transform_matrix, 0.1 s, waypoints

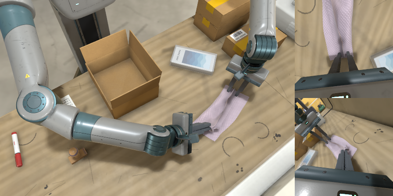R 751 86 43, 9 82 -57, 66 -48 -58, 2. L 695 293 18, 0 0 -100, -94 -33 0, 24. Camera 885 -258 809, -40 27 -88, 57 82 -1
right matrix: 0.743 0.664 0.088 0.751 0.329 -0.476 0.816 0.086 0.583 -0.577 -0.572 0.043; gripper: 0.002
left matrix: 0.329 -0.944 -0.004 0.695 -0.944 -0.329 0.001 0.293 -0.002 0.003 -1.000 0.018; gripper: 0.024

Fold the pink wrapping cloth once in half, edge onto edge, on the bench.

right matrix: 0.744 0.663 0.089 0.751 0.327 -0.477 0.816 0.086 0.583 -0.578 -0.572 0.043; gripper: 0.000
left matrix: 0.327 -0.945 0.009 0.697 -0.945 -0.327 0.007 0.293 -0.004 -0.011 -1.000 0.019
